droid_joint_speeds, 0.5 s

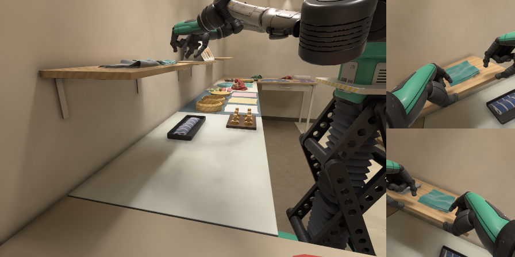R joints 76 69 -79 120 33 -43 82, 548 -179 415, 42 35 -83, 90 -9 42, 18, tips 15 23 124, 15 70 125, 6 43 74, -10 40 66, -21 39 60. L joints 63 31 -63 104 29 -53 66, 563 -44 416, 31 -45 -84, -89 16 -42, 18, tips 15 -24 124, 15 -70 125, 7 -44 74, -10 -40 66, -21 -39 60. Torso joints 430. Base. Camera 426 741 406, 12 -94 -33, -99 -12 0

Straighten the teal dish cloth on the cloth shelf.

[0.05, 0.20, 0.06, 0.23, 0.22, -0.10, -0.07, 0.81, 0.000, 0.000, 0.000, 0.000, 0.000, 0.000, 0.000, 0.000, 0.000, 0.000, 0.000, 0.000, 0.000, 0.000, 0.000, 0.00, 0.17, 0.07, 0.26, 0.16, -0.16, 0.00, 0.81, 0.000, 0.000, 0.000, 0.000, 0.000, 0.000, 0.000, 0.000, 0.000, 0.000, 0.000, 0.000, 0.000, 0.000, 0.000, 0.000, 0.000, 0.000, 0.000]
